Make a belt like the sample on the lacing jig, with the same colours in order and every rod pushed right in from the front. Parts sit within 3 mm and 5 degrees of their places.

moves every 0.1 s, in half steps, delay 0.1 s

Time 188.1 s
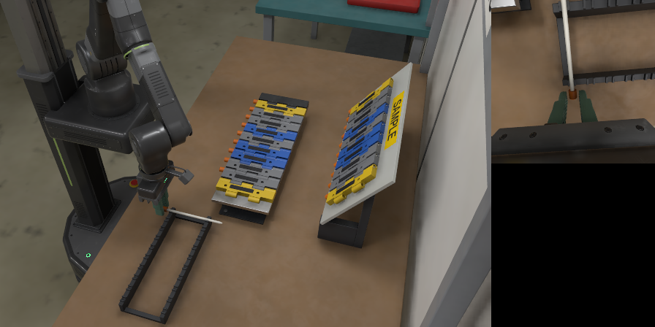C544 R446740463500600500468500405019e429610521

R499498502498500501481
hold
R499498502500500500500
hold
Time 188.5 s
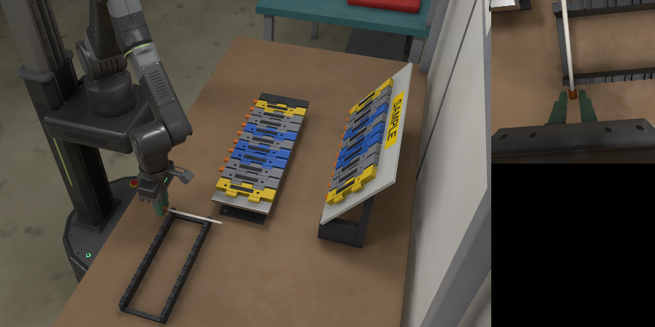C544 R445740463500600500468500405013e429610521

hold
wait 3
R500474506
R498450515
R492436539
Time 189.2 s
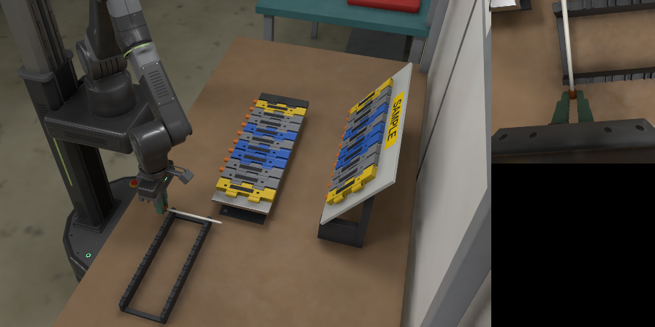C544 R446736464500600500468500405012e427608525

R486440564
R483454585
R481474598
R484496595
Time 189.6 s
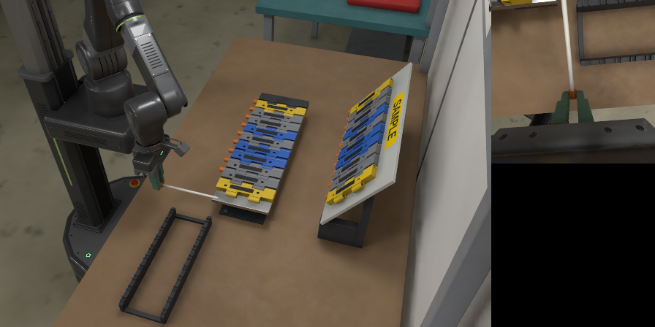C544 R443726478500600499468499405012e421598540

R489512582
R497526552
R503532526
R505522509
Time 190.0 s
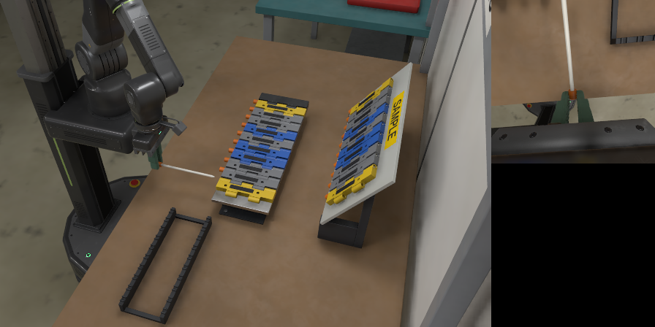C544 R441729492500600499468499405012e421597544

R503508503
R501500502499500498500
hold
hold
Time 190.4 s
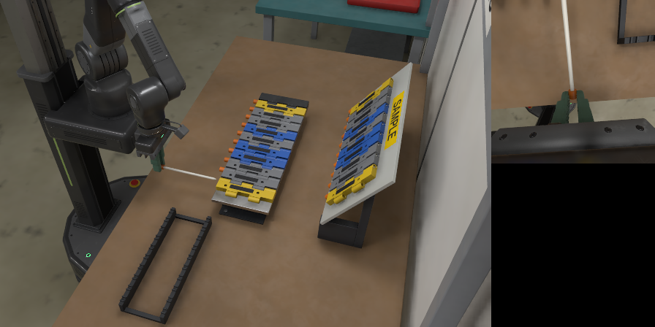C544 R441731493501600500468500405012e422597544

R506498500
R512498499
R519498495
R527500491
